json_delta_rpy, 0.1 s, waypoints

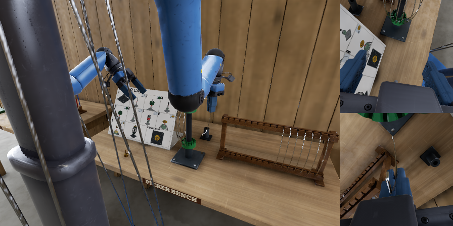R 456 -232 987, 0 0 -100, 62 78 0, 5. L 353 83 1057, 6 -67 -74, -100 -9 0, 94. Base. Camera -331 -381 1309, 84 38 -40, 40 -92 -3

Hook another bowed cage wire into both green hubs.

{"right": {"position": {"x": 20.8, "y": 29.8, "z": 0.9}, "rotation": {"roll": 0.1, "pitch": -0.2, "yaw": 16.8}, "grip": 0.00}, "left": {"position": {"x": 0.4, "y": -0.7, "z": -0.1}, "rotation": {"roll": 0.0, "pitch": 0.1, "yaw": 0.3}}, "base": {"forward": 0.0, "left": 0.3, "turn_left": 0.0}}
